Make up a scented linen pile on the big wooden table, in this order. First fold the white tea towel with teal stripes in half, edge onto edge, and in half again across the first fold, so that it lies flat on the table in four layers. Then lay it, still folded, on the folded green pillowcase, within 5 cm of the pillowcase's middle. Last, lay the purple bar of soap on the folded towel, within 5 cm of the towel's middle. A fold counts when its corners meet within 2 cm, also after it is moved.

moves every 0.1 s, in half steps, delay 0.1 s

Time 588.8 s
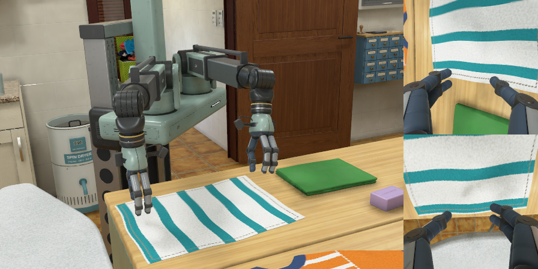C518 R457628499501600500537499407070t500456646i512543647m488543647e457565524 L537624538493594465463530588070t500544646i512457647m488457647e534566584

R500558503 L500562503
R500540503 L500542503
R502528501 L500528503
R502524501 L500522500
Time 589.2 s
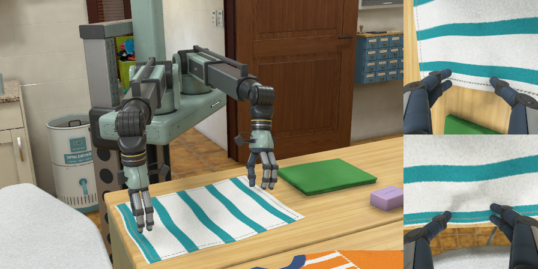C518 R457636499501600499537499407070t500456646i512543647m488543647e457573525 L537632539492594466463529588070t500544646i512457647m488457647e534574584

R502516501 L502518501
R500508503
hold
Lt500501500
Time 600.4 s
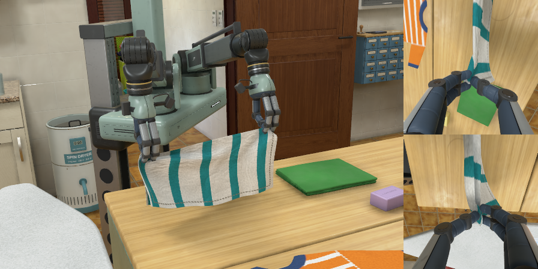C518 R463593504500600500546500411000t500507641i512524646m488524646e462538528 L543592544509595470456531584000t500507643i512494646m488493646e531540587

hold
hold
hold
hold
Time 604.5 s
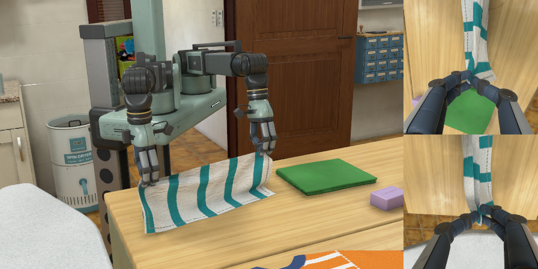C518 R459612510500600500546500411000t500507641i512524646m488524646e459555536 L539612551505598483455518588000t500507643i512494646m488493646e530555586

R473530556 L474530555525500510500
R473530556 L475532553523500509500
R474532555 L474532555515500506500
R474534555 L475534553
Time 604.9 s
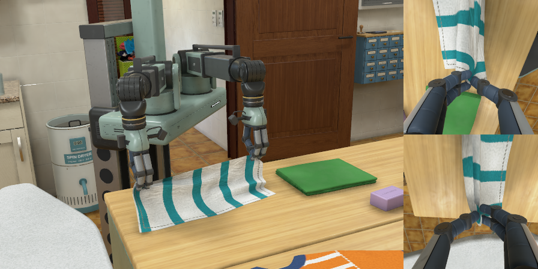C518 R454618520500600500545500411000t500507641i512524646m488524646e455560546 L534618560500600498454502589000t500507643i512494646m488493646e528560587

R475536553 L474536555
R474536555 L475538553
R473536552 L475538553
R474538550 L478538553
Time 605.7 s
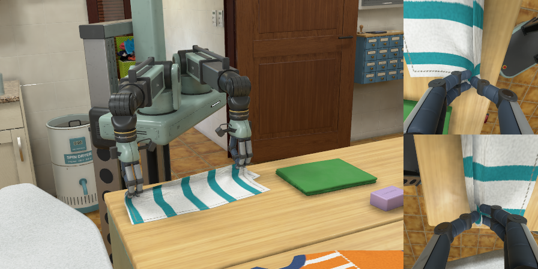C518 R445632538500600500546500411000t500507641i512524646m488524646e448571564 L525632578499600499454500589000t500507642i512494646m488494645e520571604

R489516522 L490518525
hold
hold
hold
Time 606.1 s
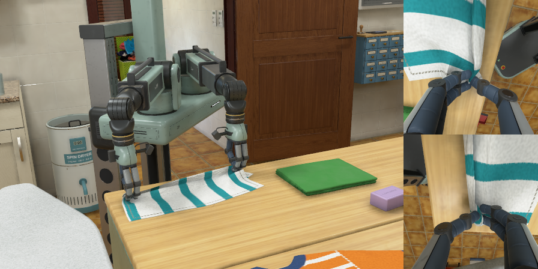C518 R443635541500600500546500411000t500507641i512524646m488524646e447573566 L523635582499600499454500589000t500507642i512494646m488494645e519573607

hold
R507480490 L509482491495502497500
R512460479 L514462480489502495500
R519442467 L520444468484500491500
R523434460 L522434462480500491500
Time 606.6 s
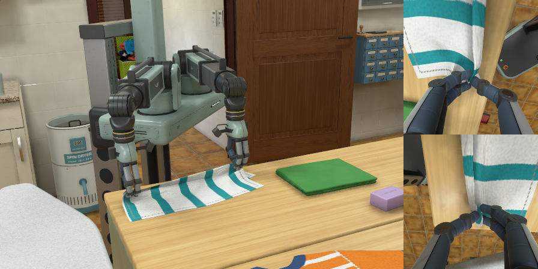C518 R445630538500600500545500411000t500507641i512524646m488524646e448569563 L525630579502600494455506589000t500507643i512494646m488494645e519569607

R526428452 L525428457478500489500
R527424448 L526424452476500488500
R528420446 L527422451476500488500
R531420446 L528424449476500488500
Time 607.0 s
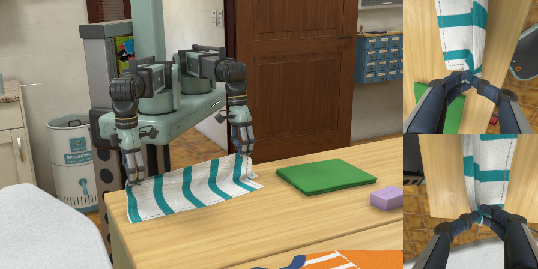C518 R450617529500600500546500411000t500507641i512524646m488524646e452558554 L529617570508598480456521587000t500507643i512494646m488494645e519559606

R531426441 L531428446475500487500i500515492
R535434436 L534434441475498487500
R538448429 L538448432476498488500
R542462422 L543464425476500488500
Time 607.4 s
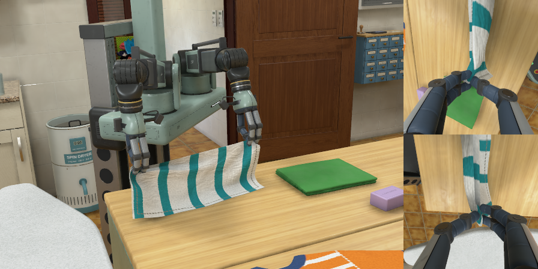C518 R456604516500600500546500411000t500507641i512524646m488524646e456548542 L536604557517592465458539582000t500507643i512494646m488494645e520551603

R544476416 L545480419478500489500
R545486415 L546490417478500489500
R545492415 L546494417481500489500
R545494415 L546496417481500489500
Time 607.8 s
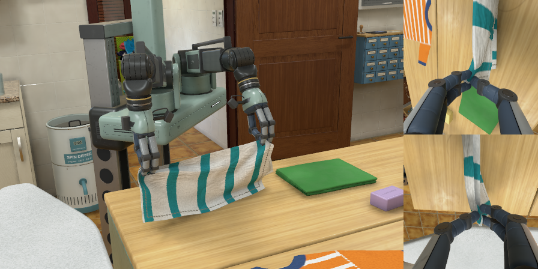C518 R463602502500600501545501411000t500507641i512524646m488524646e463545526 L543602543522587455460550577000t500507643i512494645m488494645e524552595

R545494415 L547498416480500491500
R544496421 L544498421480500491500
R531496446 L531498446486500492500
hold
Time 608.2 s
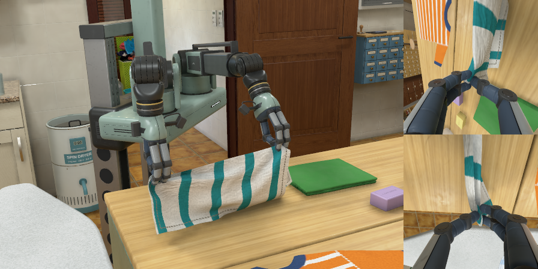C518 R471601488499600501546501411000t500507641i512524646m488524646e469545512 L550601528526580446464560571000t500507643i512494645m488494645e528555586

R503496495 L505500496
hold
hold
hold
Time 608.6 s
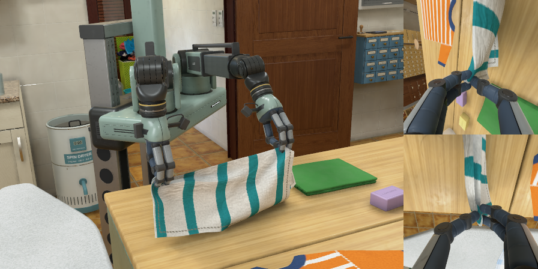C518 R471601487500600500546500411000t500507641i512524646m488524646e470544511 L551601528527579445464561570000t500507643i512494645m488494645e529556586

hold
hold
hold
hold
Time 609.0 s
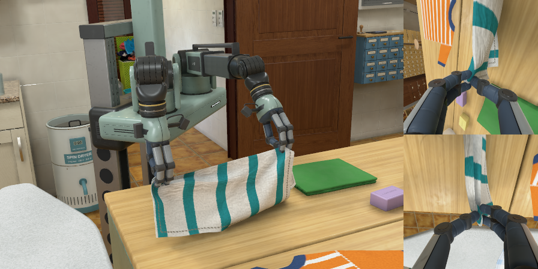C518 R471601487500600500546500411000t500507641i512524646m488524646e469544512 L551602528527579445464561570000t500507643i512494645m488494645e528556586

hold
hold
hold
hold
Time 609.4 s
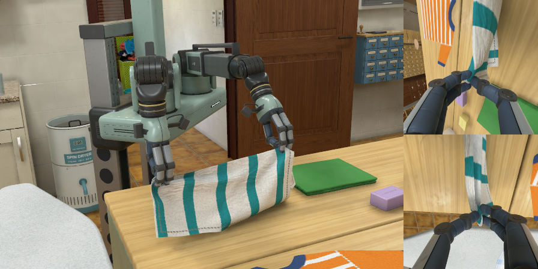C518 R471601487500600500546500411000t500507641i512524646m488524646e469544512 L551602528527579445464561570000t500507643i512494645m488494645e528556586

hold
hold
hold
hold
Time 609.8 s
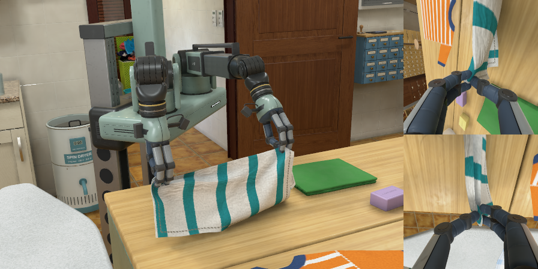C518 R471601487500600500546500411000t500507641i512524646m488524646e469544512 L551602528527579445464561570000t500507643i512494645m488494645e528556586

hold
hold
hold
hold
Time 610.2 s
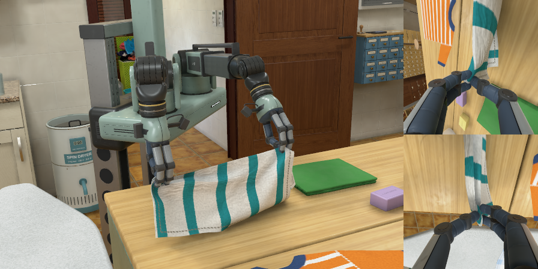C518 R471601487500600500546500411000t500507641i512524646m488524646e469544512 L551602528527579445464561570000t500507643i512494645m488494645e528556586

hold
hold
hold
hold
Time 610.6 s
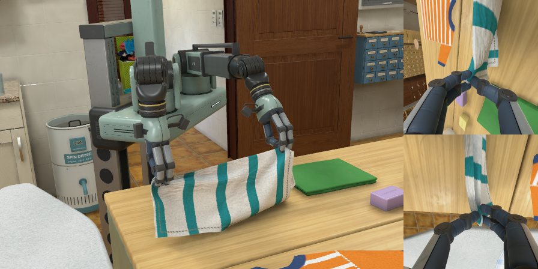C518 R471601487500600500546500411000t500507641i512524646m488524646e469544512 L551602528527579445464561570000t500507643i512494645m488494645e528556586

hold
hold
hold
R494474513 L496472512507500505500
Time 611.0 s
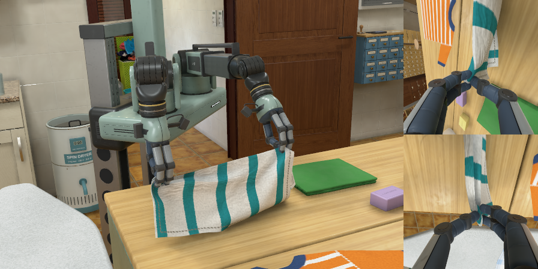C518 R471601487500600500546500411000t500507641i512524646m488524646e469544512 L551601528527579445464561570000t500507643i512494645m488494645e528556586

R488454524 L490452525514500508500
R480450542 L483454542521500512500
R476462554 L475478556528500515500
R472478564 L470504564532500517500
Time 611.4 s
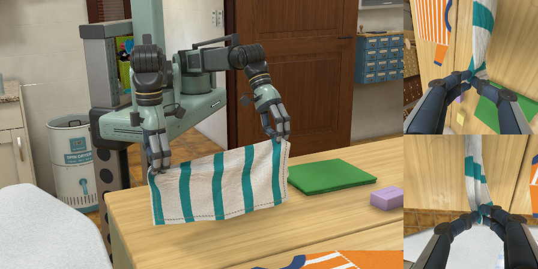C518 R468594494500600500545500411000t500507641i512524646m488524646e467539517 L547596535521588457460548578000t500507643i512494645m488494645e529547586

R473486566 L468518566535500517500
R474492565 L468524566533502516500
R475494560 L471524563530502516500
R478494556 L471524558527500514500
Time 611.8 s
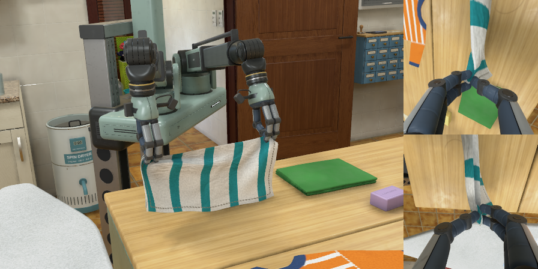C518 R463593504500600500545500411000t500507641i512524646m488524646e463538529 L542600546512595472457530585000t500507643i512494645m488494645e528545587

R479496554 L474526555527500514500
R480496552 L474526555525500513500
R480498552 L474526555525500513500
R480498552 L474524555525500513500
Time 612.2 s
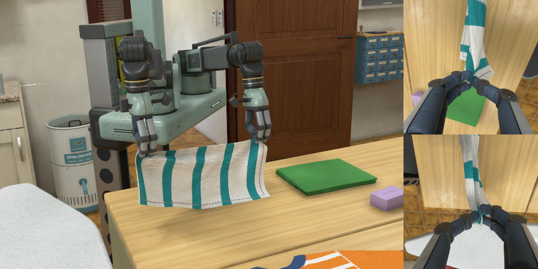C518 R459593514500600500546500411000t500507641i512524646m488524646e459538538 L537605556505599488455513588000t500507643i512494645m488494645e528548588

R482498551 L476524552525500513500
R489496536 L485516536518500510500
hold
hold
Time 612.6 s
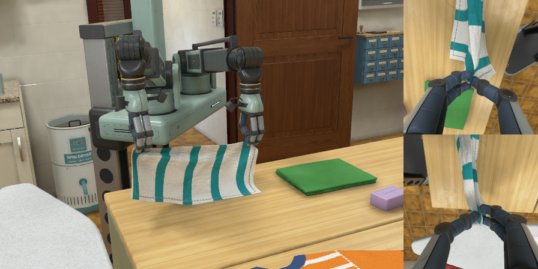C518 R457593520500600500546500411000t500507641i512524646m488524646e457539545 L533608563499600499455500589000t500507642i512494645m488494645e528550588

hold
hold
hold
hold
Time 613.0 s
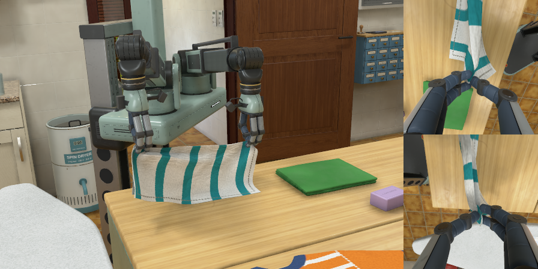C518 R457593520500600500546500411000t500507641i512524646m488524646e457538544 L533608563498600499455500589000t500507642i512494645m488494645e528550588

L500498503
hold
hold
hold
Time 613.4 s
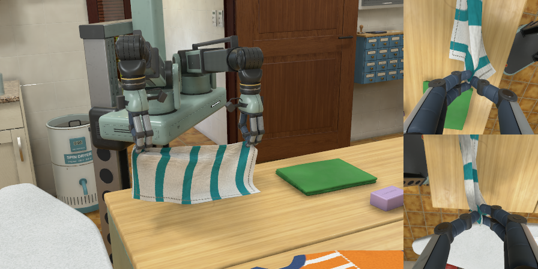C518 R457593520500600500546500411000t500507641i512524646m488524646e457538544 L533608563499600499455500589000t500507642i512494645m488494645e528550588

hold
hold
hold
hold
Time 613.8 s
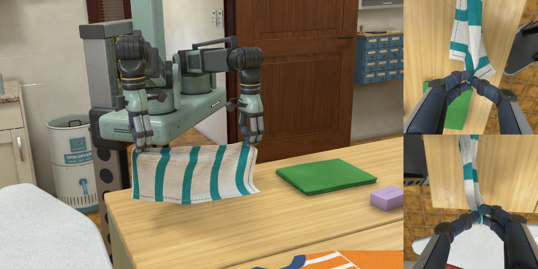C518 R457593520500600500546500411000t500507641i512524646m488524646e457538544 L533608563499600499455500589000t500507642i512494645m488494645e528550588

hold
hold
hold
hold
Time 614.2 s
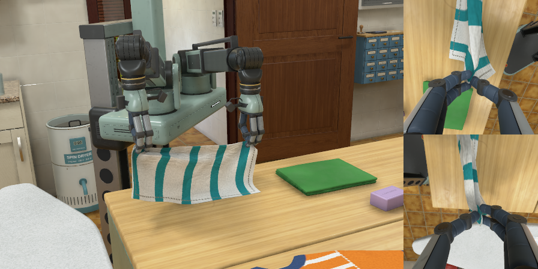C518 R457593520500600500546500411000t500507641i512524646m488524646e457538544 L533608563499600499455500589000t500507642i512494645m488494645e528550588

hold
hold
hold
hold
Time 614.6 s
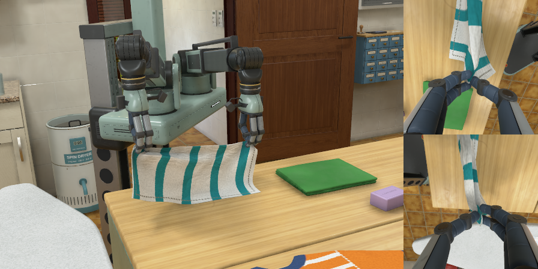C518 R457593520500600500546500411000t500507641i512524646m488524646e457538544 L533608563499600499455500589000t500507642i512494645m488494645e528550588

hold
hold
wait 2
R505500503 L501516506
R508502506 L500536507
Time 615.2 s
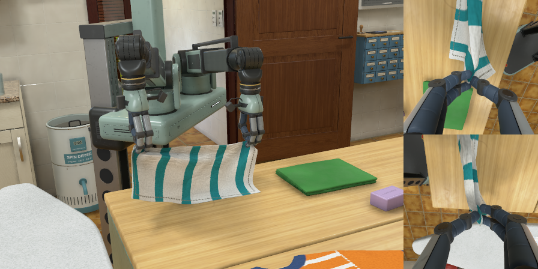C518 R457593520500600500545500411000t500507641i512524646m488524646e457539544 L533610563499600499455500589000t500507642i512494645m488494645e528551588

R511504508 L499550509
R511504508 L499552509
R516504509 L499550509
R518504510 L498548506
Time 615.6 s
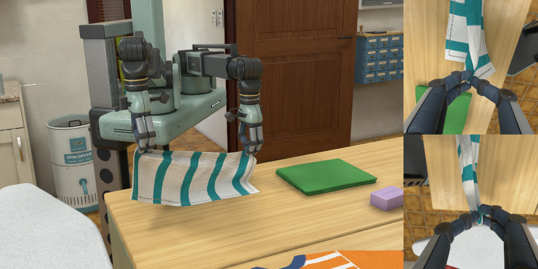C518 R459594521500600500545500411000t500507641i512524646m488524646e459540546 L532618564498600499455500589000t500507642i512494645m488494645e527559589

R519504511 L499544504
R519504511 L500542503
R519504511 L502542501
R521504512 L502542501
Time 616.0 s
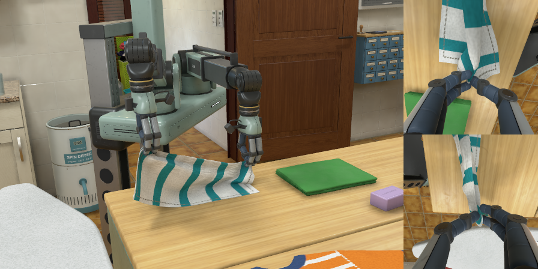C518 R462595523500600500545500411000t500507641i512524646m488524646e462541547 L532626565499600500455500589000t500507642i512494645m488494645e527566589

R521504512 L502542501
R519504511 L500538503
R514502508 L500526503
hold
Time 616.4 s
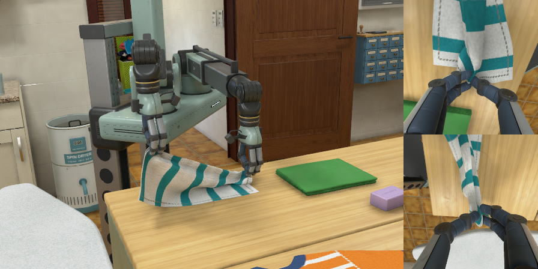C518 R466596525500600500545500411000t500507641i512524646m488524646e464542549 L532634565499600499455500589000t500507642i512494645m488494645e527572589

L502502501
hold
hold
hold
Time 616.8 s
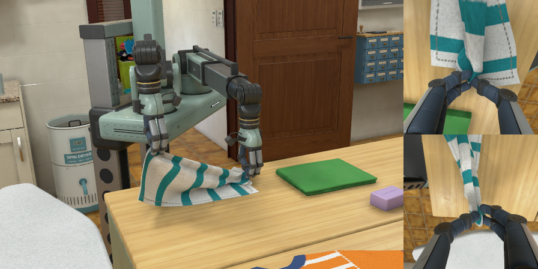C518 R466596525500600500545500411000t500507641i512524646m488524646e464542549 L532634565498600499455500589000t500507642i512494645m488494645e527572589

hold
hold
hold
R490494493 L504470498
R481490482 L506440495
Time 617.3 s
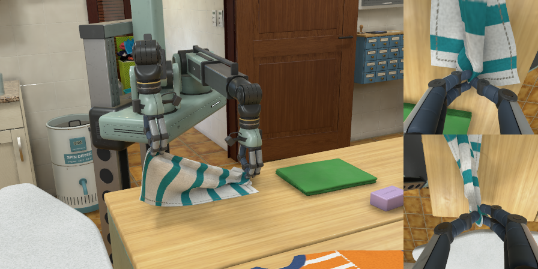C518 R465596524500600500546500411000t500507641i512524646m488524646e464542549 L532633564498600500455500589000t500507642i512494645m488494645e527572589

R476486476 L507418490
R475486473 L507416490
R480486473 L510414485497500498500
R483488471 L514414480492500494500
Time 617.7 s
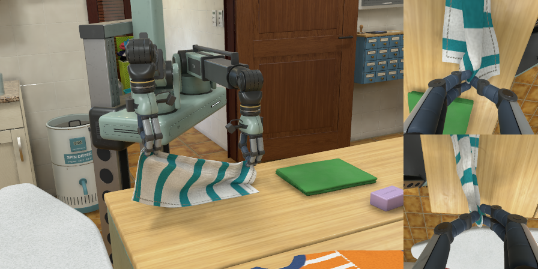C518 R461595520500600500545500411000t500507641i512524646m488524646e461540544 L533620563499600499455500589000t500507642i512494645m488494645e528559587

R491490471 L517414473486500492500
R497492469 L519416467480500491500
R501492467 L523420457476500488500
R506492463 L527428451475500487500
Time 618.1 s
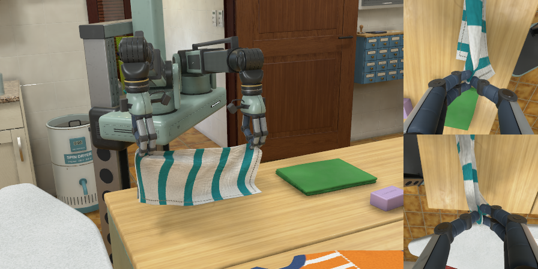C518 R460593514500600500545500411000t500507641i512524646m488524646e459539538 L537603556504599488455513588000t500507643i512494645m488494645e528547587

R516494453 L533444443472500485500
R526494438 L536458438465500483500
R533496428 L539474430462500481500
R536496425 L542484427461500480500
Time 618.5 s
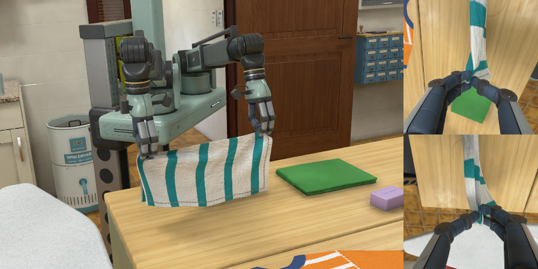C518 R462593505500600500545501411000t500507641i512524646m488524646e463538527 L542595545513595472457531585000t500507643i512494645m488494645e528542587

R537498426 L541492424459500478500
R537498430 L542496427461498480500
R527498451 L531508449473500486500
R517496475 L517524475487500494500
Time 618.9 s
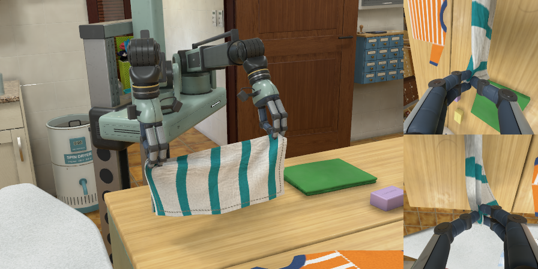C518 R469593490500600501546501411000t500507641i512524646m488524646e468537515 L550594530525583449462556574000t500507643i512494645m488494645e529547585

R505496503 L500538507502500501500
R496496524 L488542531513500506500
R487496540 L479540544521500512500
R482496551 L476538552527500514500
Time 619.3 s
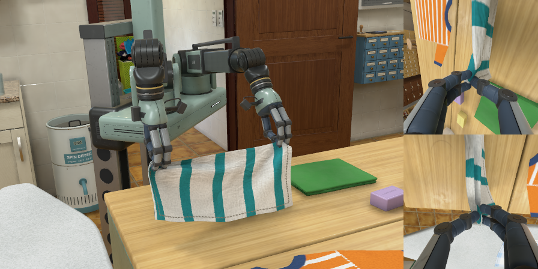C518 R470593492500600500546500411000t500507641i512524646m488524646e468537517 L549600532523585452462553575000t500507643i512494645m488494645e529552586

R478498556 L474532555530500516500
R479498558 L473528559531500515500
R478498556 L473526559530500516500
R479498554 L473526556530500516500
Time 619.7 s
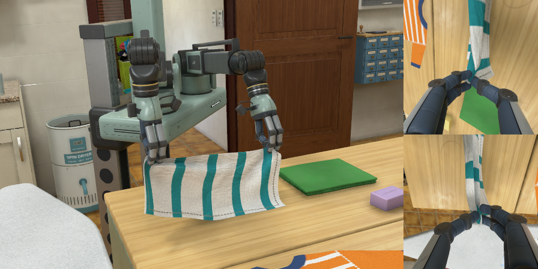C518 R466593501500600500546500411000t500507641i512524646m488524646e464538527 L544607542515594468457535583000t500507643i512494645m488494645e529553586

R480498552 L475528553528500515500
R484500550 L476528552530500513500
R489500546 L478532548525500513500
R492502543 L480534542522500511500
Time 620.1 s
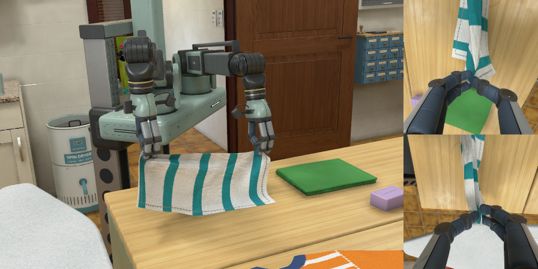C518 R462593511500600500546500411000t500507641i512524646m488524646e462539536 L539612552506599486455516588000t500507643i512494645m488494645e529555585

R495502538 L485538536516500509500
R497502535 L487538530514500508500
R503502531 L489540526513500506500
R507504529 L490540525511500505500
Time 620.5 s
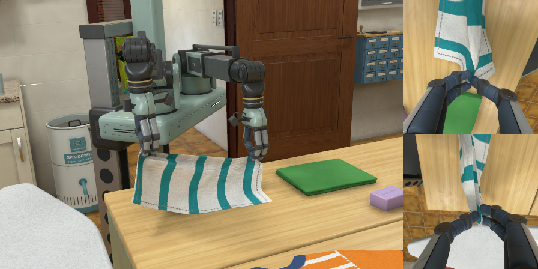C518 R461594517500600500546500411000t500507641i512524646m488524646e461540542 L535619559501600496455504589000t500507642i512494645m488494645e529561585

R509504526 L492540521
R511504522 L493538517
R513504519 L494536515
R516504519 L494538515
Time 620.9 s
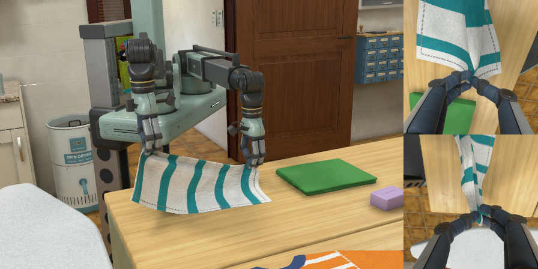C518 R463595521500600500545500411000t500507641i512524646m488524646e462541546 L534627562499600500454500589000t500507642i512494645m488494645e528567587

R516504519 L494538515
R515502518 L495536514
R511500512 L498524510
hold
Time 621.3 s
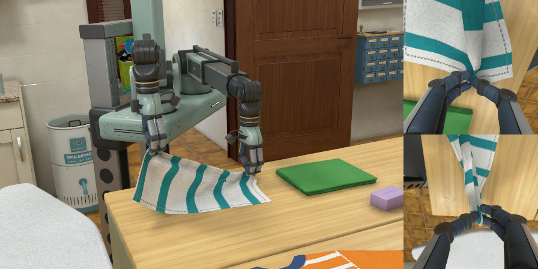C518 R465596524500600500545500411000t500507641i512524646m488524646e464542549 L532634564499600500454500589000t500507642i512494645m488494645e527573589

hold
hold
hold
R500498503
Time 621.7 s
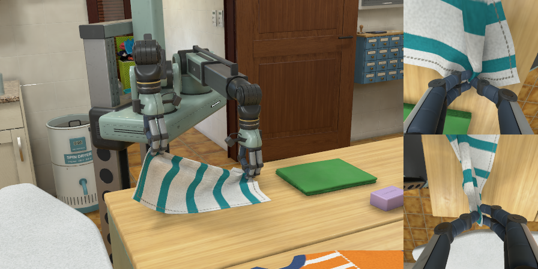C518 R466596525500600500545500411000t500507641i512524646m488524646e464542549 L532635565499600500454500589000t500507642i512494645m488494645e527573589

hold
hold
hold
hold
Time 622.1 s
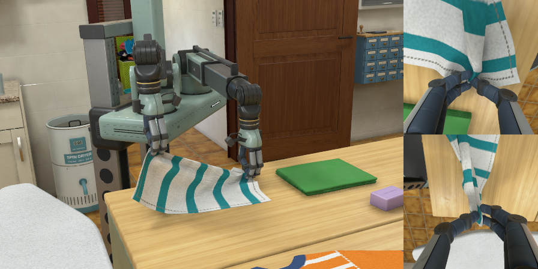C518 R466596525500600500546500411000t500507641i512524646m488524646e464542549 L532634565499600500454500589000t500507642i512494645m488494645e527573589

hold
hold
hold
hold
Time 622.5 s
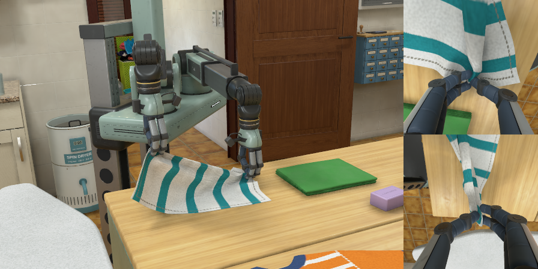C518 R466596525500600500546500411000t500507641i512524646m488524646e464542549 L532634565499600500454500589000t500507642i512494645m488494645e527573589

R502502501
R502506501 Lt500492496i500508496m500508496
R502510501 Lt500510501i500489500m500489500
R502510501 L502498501t500527503i500475501m500475501
R502510501 Lt500531503i500473501m500473501
